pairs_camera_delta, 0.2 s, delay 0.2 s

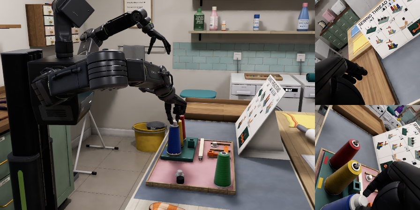R 61 57 1158, 4 97 26, 67 -22 71, 9, tips 12 25 104, 13 56 106, 5 38 52, -9 36 47, -18 35 43. L 6 -263 1567, 0 97 25, -100 -1 3, 81, tips 13 10 103, 18 -89 104, 3 -90 105, -11 -90 102, -24 -88 86. Base. Camera 500, 0 -97 -25

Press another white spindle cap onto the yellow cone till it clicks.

R: position x=+4 y=+17 z=-54 rotation rx=-0.3 ry=+7.0 rz=+3.0 grip=+5 thumb thumb_x=+0 thumb_y=-5 thumb_z=+0 index index_x=+0 index_y=+3 index_z=-1 middle middle_x=+0 middle_y=-2 middle_z=+6 ring ring_x=+0 ring_y=-2 ring_z=+5 little little_x=+0 little_y=-1 little_z=+3 | L: position x=+0 y=+0 z=+1 rotation rx=+0.1 ry=+0.0 rz=+0.0 | base forward=+0 left=+0 turn_left=+0.0
